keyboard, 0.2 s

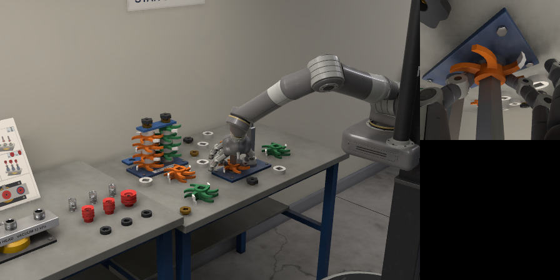R 105 850 2002, -4 85 53, -100 -3 -2, 47, tips 0 -36 176, 30 94 176, 0 34 178, -30 94 176. Base. Camera 903, 0 35 94, 100 -1 0

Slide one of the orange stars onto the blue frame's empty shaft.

> f3 x15
